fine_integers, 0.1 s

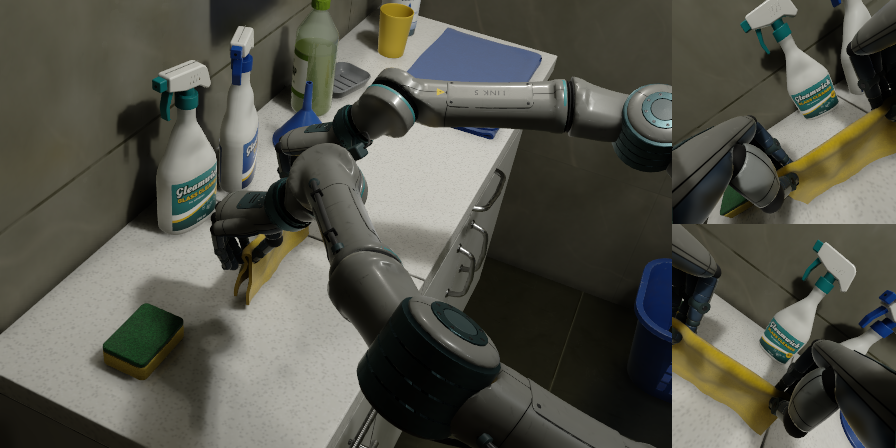R 751 -39 962, 6 13 -99, 96 26 9, 0, tips 17 31 120, 21 46 118, 4 44 121, -12 47 119, -28 50 106. L 710 104 963, 12 -8 -99, -96 -28 -9, 0, tips 16 -31 120, 21 -47 118, 5 -45 122, -12 -48 120, -27 -50 106. Camera 142 731 1689, 44 -65 -62, -77 -62 10
75072,-3902,96187,-18802,-24710,-2134,0,1657,3108,11981,2080,4592,11811,443,4389,12116,-1241,4744,11890,-2793,5007,10599,70999,10442,96256,-24948,18853,-2233,0,1609,-3147,12002,2103,-4672,11843,465,-4518,12196,-1244,-4776,11982,-2743,-5001,10582

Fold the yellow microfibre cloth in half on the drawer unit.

73929,-4304,95542,-19008,-24806,-2565,0,2051,6775,9871,1857,2677,10686,545,3428,11495,-1244,4751,11891,-2792,5012,10600,69752,10022,95561,-24807,18609,-2526,0,2106,-6917,9801,1812,-2637,10590,528,-3394,11506,-1245,-4770,11981,-2752,-5040,10607
